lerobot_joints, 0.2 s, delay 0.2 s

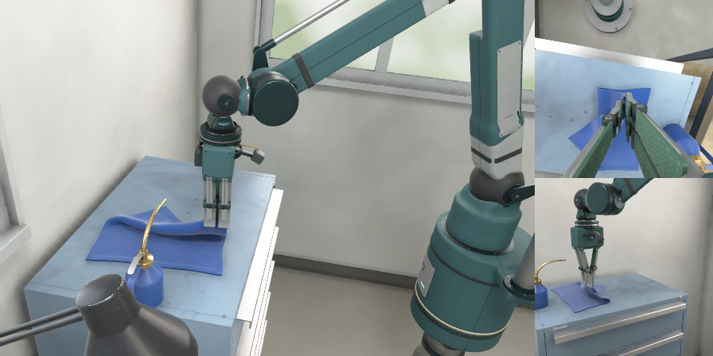R joints -24 22 122 -1 90 16, 750 321 111, 1 -2 -100, -14 99 -2, 5. Torso joints 180. Camera 550 1191 718, 9 -87 -48, -98 -15 9
{"j1.pos": -24.4, "j2.pos": 22.4, "j3.pos": 122.2, "j4.pos": -1.0, "j5.pos": 90.1, "j6.pos": 16.1, "grip.pos": 3, "t1.pos": 180.0}

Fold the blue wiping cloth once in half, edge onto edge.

{"j1.pos": -26.6, "j2.pos": 25.5, "j3.pos": 125.8, "j4.pos": -0.2, "j5.pos": 89.9, "j6.pos": 18.3, "grip.pos": 3, "t1.pos": 180.0}
